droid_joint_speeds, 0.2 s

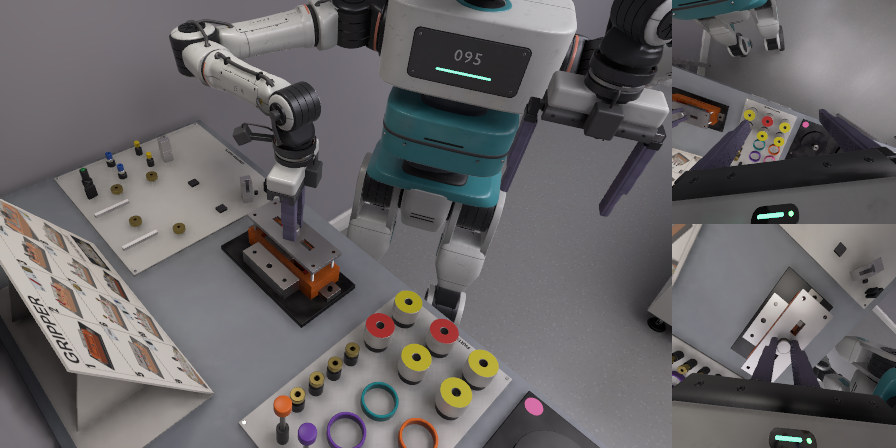R joints 80 53 -77 115 87 -97 -30, 409 -228 958, -1 0 -100, -100 -2 1, 25. L joints 135 37 -107 99 -54 96 -121, 407 167 1174, 0 0 -100, 0 100 0, 128. Torso joints 386. Base. Camera 1012 -13 1613, -69 -15 -71, -29 95 8

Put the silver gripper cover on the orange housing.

[-0.04, 0.00, -0.02, 0.00, -0.04, 0.04, 0.00, 1.00, 0.00, 0.00, 0.00, 0.00, 0.00, 0.00, 0.00, 0.00, 0.000, 0.000, 0.000, 0.00]
